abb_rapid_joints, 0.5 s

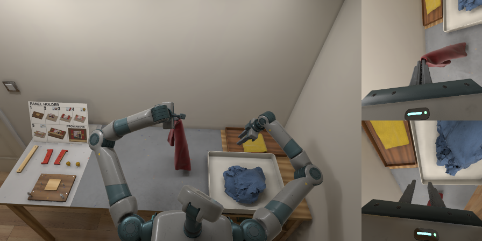R joints 92 52 -71 91 -81 88 -35, 678 -293 251, 20 34 -92, -96 27 -11, 42. L joints 107 32 -61 111 -102 99 -13, 627 101 465, 67 -21 -72, -74 -9 -66, 3. Torso joints 636. Base. Camera -287 39 1349, 71 3 -70, 5 -100 2
T_ROB_R: MoveAbsJ [91.9,51.9,-70.9,91.3,-80.6,88.2,-34.5], vmax, fine, tool0;
T_ROB_R: g_MoveTo 41.5;
T_ROB_L: MoveAbsJ [107.4,32.5,-61.0,111.3,-101.8,99.0,-13.1], vmax, fine, tool0;
T_ROB_L: g_MoveTo 2.9;
Set_torso [636.2];
Set_base [0.0,0.0,0.0];

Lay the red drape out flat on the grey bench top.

T_ROB_R: MoveAbsJ [92.2,51.7,-70.9,91.8,-80.8,88.3,-33.8], vmax, fine, tool0;
T_ROB_L: MoveAbsJ [107.3,33.1,-60.6,111.8,-101.6,98.9,-13.1], vmax, fine, tool0;
T_ROB_L: g_MoveTo 4.9;
Set_base [-12.2,35.1,0.0];
